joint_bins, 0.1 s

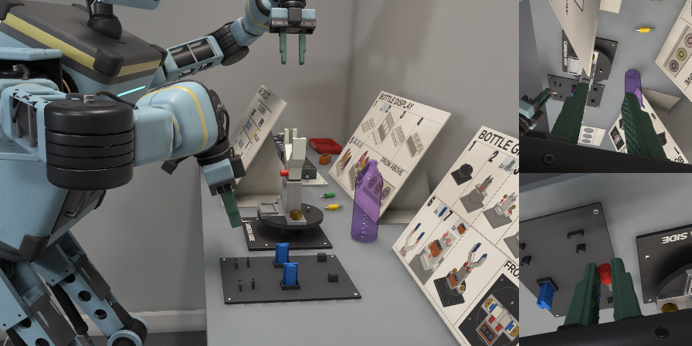R joints 115 52 -92 136 70 -83 73, 415 -183 89, 31 6 -95, -21 98 -1, 12. L joints 133 45 -69 89 114 -103 -24, 500 211 365, 7 -37 -93, 98 19 0, 33. Torso joints 416. Base. Camera 527 -1025 425, -8 96 -28, 100 9 3

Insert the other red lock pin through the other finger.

137 113 129 124 133 125 137 19 129 128 128 128 128 127 128 78 127 128 128 128
